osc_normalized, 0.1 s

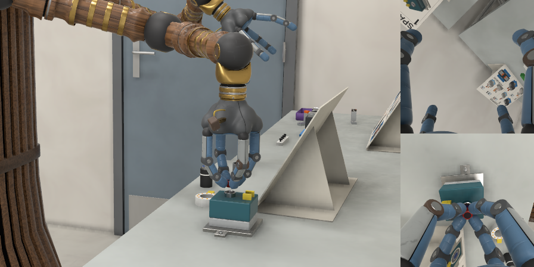R 756 -391 959, 0 0 -100, -62 78 0, 13, tips 0 -16 178, 17 0 178, 0 17 178, -16 0 178. L 707 302 1188, 77 7 -64, -64 -3 -77, 195, tips 0 110 179, 110 0 179, 0 -110 179, -110 0 179. Camera 1080 -1786 1341, -27 94 -19, 96 28 2

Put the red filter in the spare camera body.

[-0.001, 0.001, -0.017, 0.000, 0.000, 0.000, 1.00, 0.000, 0.000, 0.000, 0.000, 0.000, 0.000, 0.000, 0.000, 0.000, 0.000, 0.000, 0.000, 0.000, 0.000, 0.000, 0.000, 0.000, 0.000, -1.00, 0.000, 0.000, 0.000, 0.000, 0.000, 0.000, 0.000, 0.000, 0.000, 0.000, 0.000, 0.000]
